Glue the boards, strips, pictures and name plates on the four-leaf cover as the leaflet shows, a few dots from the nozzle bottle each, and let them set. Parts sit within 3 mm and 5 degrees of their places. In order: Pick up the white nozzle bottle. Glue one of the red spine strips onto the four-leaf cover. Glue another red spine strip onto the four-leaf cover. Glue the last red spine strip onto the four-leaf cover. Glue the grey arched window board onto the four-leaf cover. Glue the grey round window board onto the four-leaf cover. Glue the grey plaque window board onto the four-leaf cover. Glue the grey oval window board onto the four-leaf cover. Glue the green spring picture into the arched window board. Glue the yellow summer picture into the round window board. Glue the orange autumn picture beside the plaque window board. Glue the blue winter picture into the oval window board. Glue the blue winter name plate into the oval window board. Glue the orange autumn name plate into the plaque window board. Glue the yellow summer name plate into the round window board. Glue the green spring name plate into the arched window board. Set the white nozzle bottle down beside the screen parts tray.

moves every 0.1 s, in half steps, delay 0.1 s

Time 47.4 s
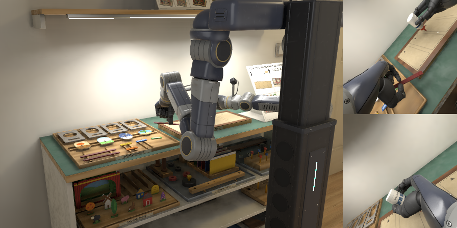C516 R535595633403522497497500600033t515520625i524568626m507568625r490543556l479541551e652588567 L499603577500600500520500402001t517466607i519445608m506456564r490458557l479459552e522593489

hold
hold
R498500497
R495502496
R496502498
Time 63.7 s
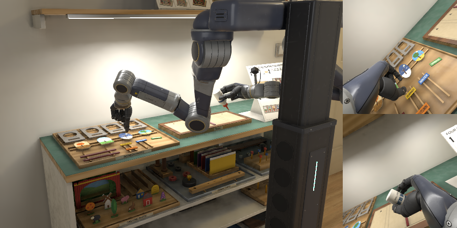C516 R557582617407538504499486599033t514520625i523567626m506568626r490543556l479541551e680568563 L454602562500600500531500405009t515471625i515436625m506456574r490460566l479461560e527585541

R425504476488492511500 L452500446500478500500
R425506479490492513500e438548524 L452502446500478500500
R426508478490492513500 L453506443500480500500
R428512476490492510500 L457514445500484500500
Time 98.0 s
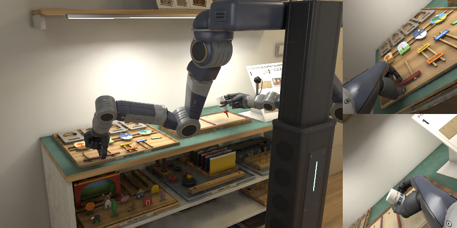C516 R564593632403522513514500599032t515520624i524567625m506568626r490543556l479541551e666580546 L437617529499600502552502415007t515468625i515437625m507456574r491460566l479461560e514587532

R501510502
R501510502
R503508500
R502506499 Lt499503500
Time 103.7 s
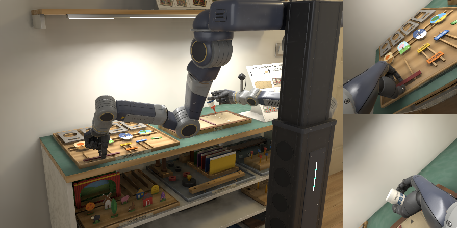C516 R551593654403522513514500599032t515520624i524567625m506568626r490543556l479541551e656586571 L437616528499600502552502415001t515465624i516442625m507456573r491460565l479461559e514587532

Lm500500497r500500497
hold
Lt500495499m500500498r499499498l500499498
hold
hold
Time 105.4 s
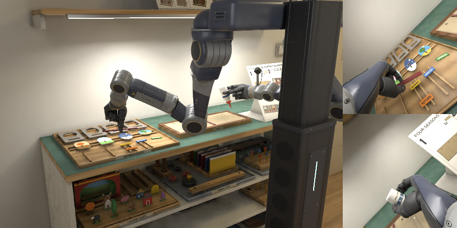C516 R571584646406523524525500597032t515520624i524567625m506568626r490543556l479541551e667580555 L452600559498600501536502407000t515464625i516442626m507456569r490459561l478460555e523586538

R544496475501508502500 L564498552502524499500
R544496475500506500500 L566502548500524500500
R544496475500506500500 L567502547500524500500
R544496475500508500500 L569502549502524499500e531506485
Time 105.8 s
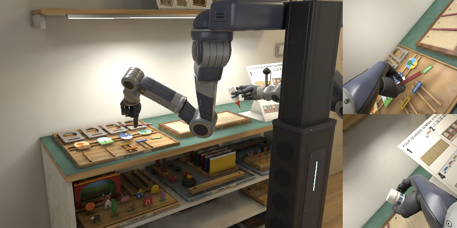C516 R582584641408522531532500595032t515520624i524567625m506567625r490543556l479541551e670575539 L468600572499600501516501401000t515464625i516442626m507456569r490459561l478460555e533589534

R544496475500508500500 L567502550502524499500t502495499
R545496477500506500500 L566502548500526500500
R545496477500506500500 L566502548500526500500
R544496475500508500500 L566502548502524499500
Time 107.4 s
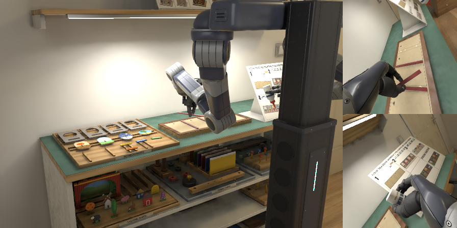C516 R624581636419523554556500583032t515520624i524567625m506567625r490543556l479541551e671556513 L529602617500600502444502417000t516464625i516442626m507456569r490459561l478460555e547585539

R546498511502508499500 L567502547502524499500
R547498513501510502500 L566504546500524500500
R546498511501510502500 L565510544500522500500
R544496512500510500500 L567516543502522499500
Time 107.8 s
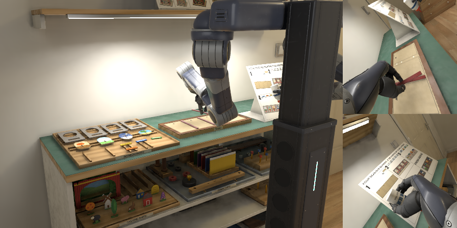C516 R633581639422522559561500580032t515520624i524567625m506567625r490543556l479541551e671556513 L542603627500600501431501427000t515464624i516442626m507456569r490459561l478460555e549581545

R544496512500510500500 L568520542502522499500
R544496512500510500500 L567520540502522499500e513472528
R542496509502508499500 L561520535502520499500
R536496508502508499500 L551518529503516500500t502495499
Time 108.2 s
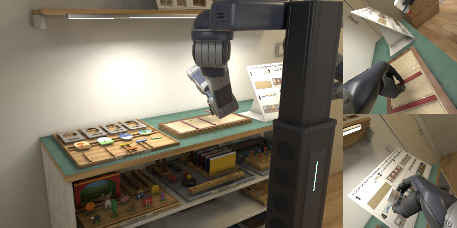C516 R644581643427522565566500575032t515520624i524567625m506567625r490543556l479541551e672555515 L559608638501600501419501442000t515464624i516442626m507456569r490459561l478460555e552574552

R526496505500506500500 L538514521503512500500
R517496502500504500500 L526508515502510499500
R507498500 L513502508
R502498499
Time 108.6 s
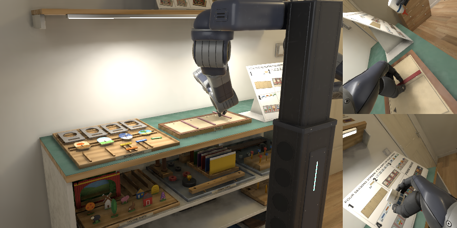C516 R649581644429522567569500573032t515520624i524567625m506567625r490543556l479541551e673555515 L565611642501600501415502448000t516464625i516442626m507456569r490459561l478460555e552570556

hold
hold
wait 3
R496498495 L498498497
hold
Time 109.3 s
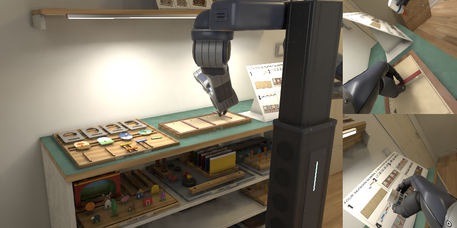C516 R649581644429522567569500573032t515520624i524567625m506567625r490543556l479541551e673555515 L565611642501600501415502448000t516464625i516442626m507456569r490459561l478460555e552570556

hold
hold
L500504497
L500506497
L500506497
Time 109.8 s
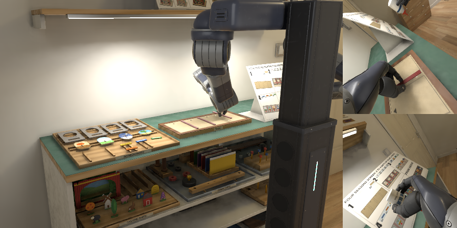C516 R648581644429522567569500573032t515520624i524567625m506567625r490543556l479541551e672555515 L565612641501600501415502448000t516464625i516442626m507456569r490459561l478460555e552571555

L499506498
hold
L500502497
hold
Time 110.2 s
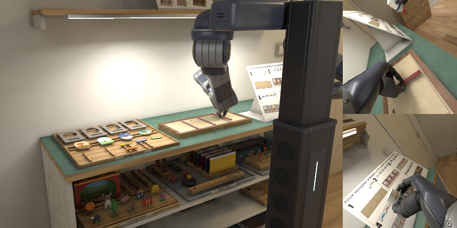C516 R648581644429522567569500573032t515520624i524567625m506567625r490543556l479541551e672555515 L565613642501600501415502447000t516464625i516442626m507456569r490459561l478460555e551571555

Lt499495499
hold
hold
Lt500498499i500503499
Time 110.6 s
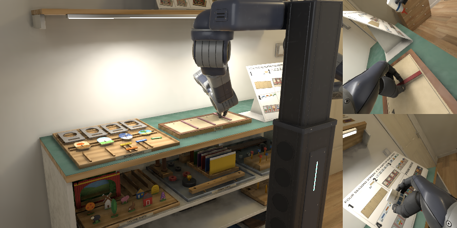C516 R648581644429522567569500573032t515520624i524567625m506567625r490543556l479541551e672555515 L565613642501600501415502448000t515464625i516442626m507456569r490459561l478460555e551571555

Lt501500500i500501500
Lt501502500i500498500
Lt500503500i500497500
Lt500504500i500496500
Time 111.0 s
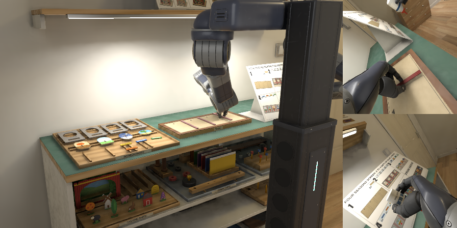C516 R648581644429522567569500573032t515520624i524567625m506567625r490543556l479541551e672555515 L565613642501600501415502448002t516465625i516440626m507456569r490459561l478460555e551571555

Lt500507500i499495500m500500501r500500501l500500501
Li499497500m500500502r500500502l500501502
Lt499506500l501501503
Lm499500502r500500502
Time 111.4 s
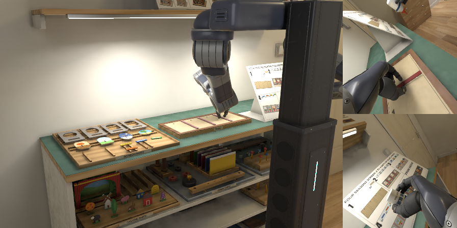C516 R648581644429522567569500573032t515520624i524567625m506567625r490543556l479541551e672555515 L565613642501600501415502448010t515471624i515436626m507456570r490459562l478461557e551571555

Lt499503500m499500502r500500502l500500502
Lr500500502l500500502
Lm500500502r500500502
Lt500501500m500500502
hold
Lt500499500
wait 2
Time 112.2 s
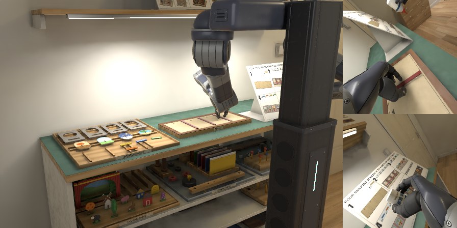C516 R648581644429522567569500573032t515520624i524567625m506567625r490543556l479541551e672555515 L565613642501600501415502448011t515472624i515436626m506456574r490459565l479461560e551571555

L498494497
L498490497t500499500
L492490493t500499500
L487494490
L483498488
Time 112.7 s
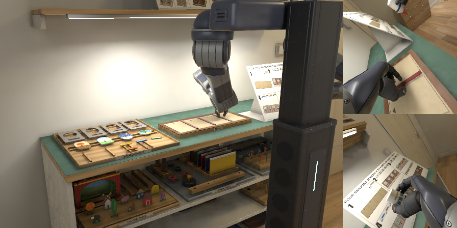C516 R648581644429522567569500573032t515520624i524567625m506567625r490543556l479541551e672555515 L564612641501600502415502448010t515471624i515436626m506456574r490459565l479461560e551571555

L483498488
L488502491
L494504495
L498504497
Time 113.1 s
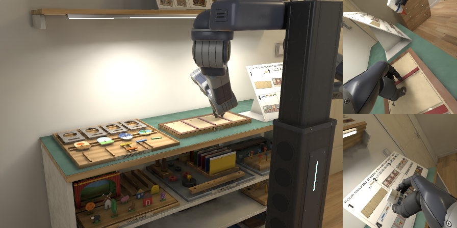C516 R648581644429522567569500573032t515520624i524567625m506567625r490543556l479541551e672555515 L561612639501600502415502448010t515471624i515436626m506456574r490459565l479461560e550573554

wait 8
L500502497i500499499
hold
hold
hold
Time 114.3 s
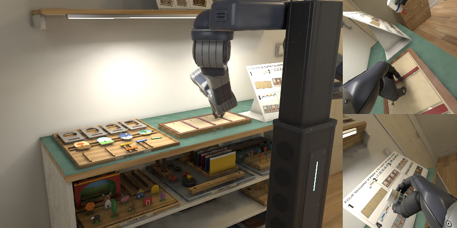C516 R648581644429522567569500573032t515520624i524567625m506567625r490543556l479541551e672555515 L561612639502600502415502448010t515471624i515436624m506456574r490459565l479461560e550573554

Li499499501
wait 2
L498500497500502500500
L498500497500504500500
hold
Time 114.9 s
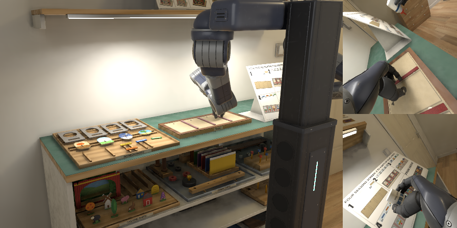C516 R648581644429522567569500573032t515520624i524567625m506567625r490543556l479541551e672555515 L561612639502600502414502449010t515471624i515435625m506456574r490459565l479461560e550572554

L498500497500502500500
hold
L498502497500502500500
Li500501500
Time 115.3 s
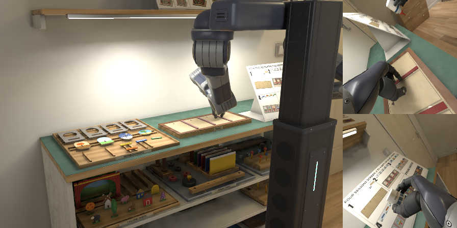C516 R648581644429522567569500573032t515520624i524567625m506567625r490543556l479541551e672555515 L561612639502600502414503450010t515471624i515435625m506456574r490459565l479461560e550572554

hold
hold
L499494496
L499486496
L499476498i500501500
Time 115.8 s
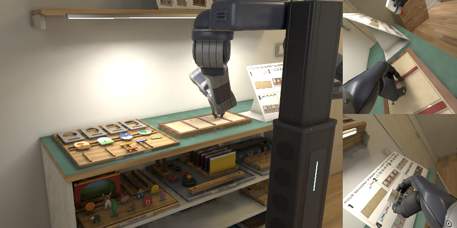C516 R648581644429522567569500573032t515520624i524567625m506567625r490543556l479541551e672555515 L561612639502600501413502450010t515471624i515435626m506456574r490459565l479461560e550572554

L499472498
L500474497
L500478497
hold
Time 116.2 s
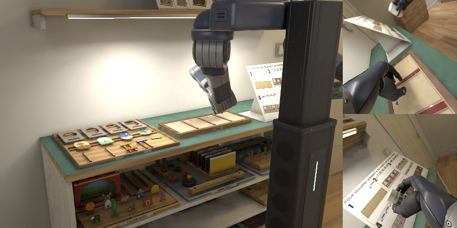C516 R648581644429522567569500573032t515520624i524567625m506567625r490543556l479541551e672555515 L561606639502600502413502450010t515471624i515436626m506456574r490459565l479461560e550571555

hold
hold
L499498498t500501500i500498500m500500501
Lt500509502i500487502m500500511
Lt500524502i503473502m499486535
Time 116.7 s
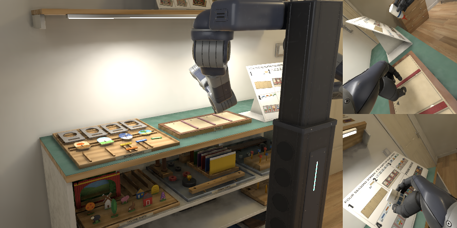C516 R648581644429522567569500573032t515520624i524567625m506567625r490543556l479541551e672555515 L561605639502600501413502450013t515473625i515433626m506456576r490459565l479461560e550571556

Lt500532500i505470500m498463547
Lt500530498i507475498m499447538
Lt500521496i506482496m501452518
Lm502470503
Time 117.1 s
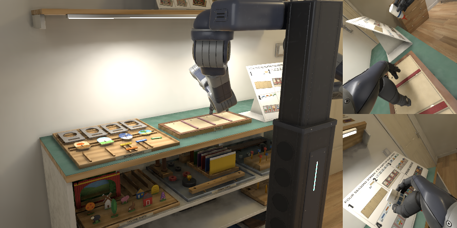C516 R648581644429522567569500573032t515520624i524567625m506567625r490543556l479541551e672555515 L561605639502600501413502450090t515508624i522398626m505408626r490459565l479461560e550571556

Lm502486500
Lt500502500
hold
hold
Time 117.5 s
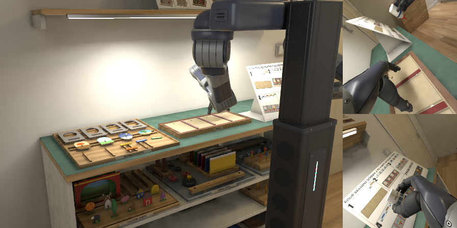C516 R648581644429522567569500573032t515520624i524567625m506567625r490543556l479541551e672555515 L561605639502600501413502450096t515513623i523398626m507394626r490459565l479461560e550571556

hold
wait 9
R485498494500496500500 L487496492500496500500t500491502i501502500m500504500
R467498489500494500500 L472494486498490501500t500483502i501510500m500512500
R450496483500490500500 L457492479498484501500t500484501
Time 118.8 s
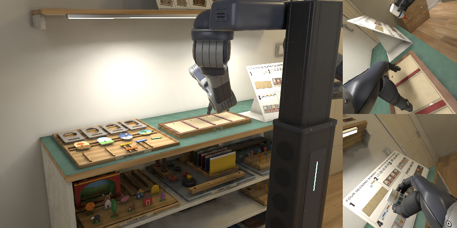C516 R645581643428522565567500574032t515520624i524567625m506567625r490543556l479541551e672555515 L558605638501600501415502447089t515505625i524402627m507398626r490459565l479461560e550572555

R437496479500486500500 L447490475500482500500t500489500m500511500
R428498476500484500500 L438490474500480500500t500491500i500507499m500511500
R425498476500482500500 L435490473498478501500t500494500i500510500m500512500
R425498476500482500500 L435490473498476501500t500497500i499500500m500500499e495514486
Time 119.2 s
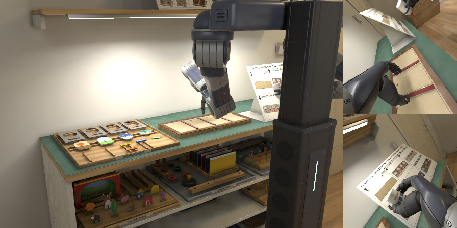C516 R629581639421522556558500581032t515520624i524567625m506567625r490543556l479541551e672555514 L545603633501600501425501434062t515491625i524414626m507413626r490459565l479461560e548577551

R425500476500482500500 L437492472498476501500t500494500i500499500m500500499r500500499l500500498
R425500476500484500500 L439492471498478501500t500501500i500500499m500501500r500501501l501500500
R422498476500484500500 L437492472498478501500t500498500i500505500m500506500r500500499l500500499
R422498476500482500500 L435492473498478501500i500504500r500500498l500500498
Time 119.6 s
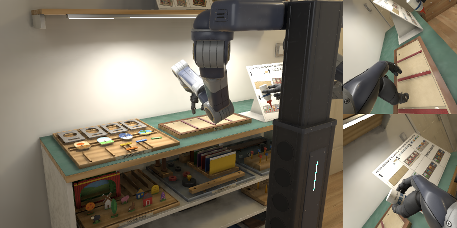C516 R612581634414522546548500588032t515520624i524567625m506567625r490543556l479541551e672557516 L531601627500600500438500422059t515489625i524415625m507416625r490460566l479461559e546579548

R425498476502482499500 L434494474498476501500t500500499i500501500m499500500r500500501l500500501
R425498473500484500500 L432494476500474500500t500496500i500502500m500501500r500501500l501500500e492504496
R425500473500484500500 L432498476500474500500t500501500i501500500r500500502l501500502
R425500473500484500500 L431500477498474501500t500501500i500502500
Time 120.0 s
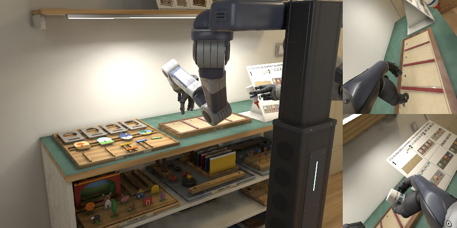C516 R595581628409522535536500593032t515520624i524567625m506567625r490543556l479541551e672561519 L516600622500600500454500411054t515487624i524417625m506418625r490460565l479461559e543581546

R424500472500484500500 L432500478500472503500t500502500i500501500l500500501
R424502472500484500500 L433500480501472502500
R426502470500484500500 L433502480500472500500
R426502470500484500500 L432502478500472500500
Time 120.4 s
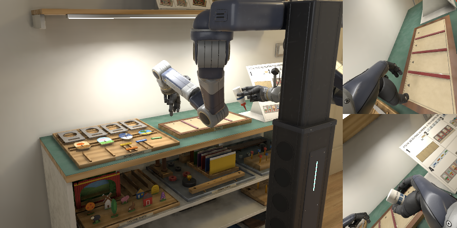C516 R581581623406522526526500596032t515520624i524567625m506567625r490543556l479541551e670566523 L503601618500600500471500404055t515489624i524418625m507418625r490460566l479461560e541582546

R426502470500484500500 L433502477500472500500e491498504
R426502470500484500500e487534537 L433502477500472500500
R426502470502484499500 L435502479500474500500
R426500470500486500500 L435502479501472502500
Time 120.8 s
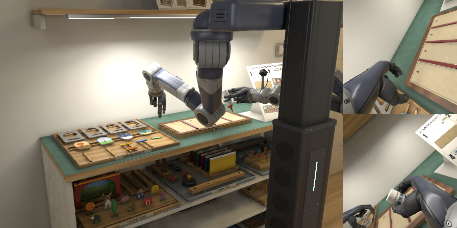C516 R562582616403522513513500599032t515520624i524567625m506567625r490543556l479541551e666575531 L486602614500600499494499400055t515489624i524418625m507418625r490460566l479461560e537581547

R427500472500486500500 L435500479501472502500
R427502472500484500500e478534551 L433500477498472501500
R427502472500484500500 L435502479500472500500
R428502474500484500500 L435502479500472500500
